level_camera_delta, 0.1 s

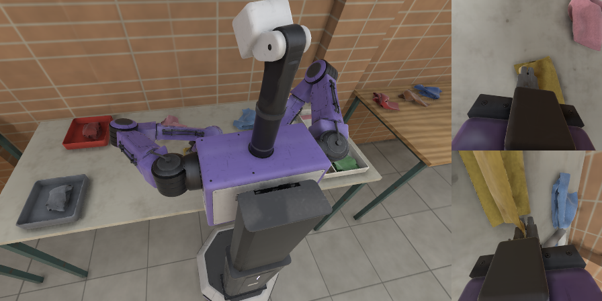R 175 826 762, -14 73 67, -15 -69 71, 6. L -155 791 658, -58 79 19, 28 -2 96, 2. Base. Camera 1667, 2 76 65, 100 -3 0

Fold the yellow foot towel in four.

R500474503489500498498 L500476507502491491503 B500500500
